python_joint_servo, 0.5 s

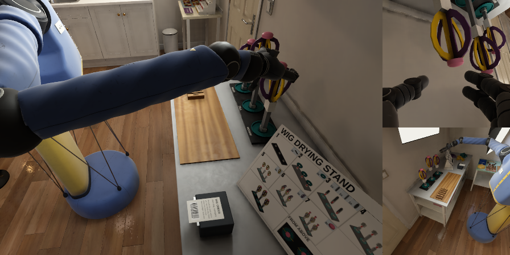R joints 52 87 -50 97 -24 16 7, 866 -646 1210, 84 42 -34, -35 90 25, 62, tips 0 -43 177, 15 42 178, -15 41 178. Torso joints 739. Base. Camera 335 -1175 1556, 25 69 -68, 93 -37 -2
arm.servo_j([0.905, 1.518, -0.871, 1.688, -0.413, 0.279, 0.126])
arm.gripper.move(0.062)
arm.move_thumb(0.000, -0.043, 0.177)
arm.move_index(0.015, 0.042, 0.178)
arm.move_middle(-0.015, 0.041, 0.178)
torso.move(0.739)
base.move(0.000, 0.000, 0.000)

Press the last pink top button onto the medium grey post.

arm.servo_j([0.862, 1.617, -0.890, 1.678, -0.339, 0.389, 0.144])
arm.move_thumb(0.000, -0.043, 0.176)
arm.move_middle(-0.015, 0.042, 0.178)
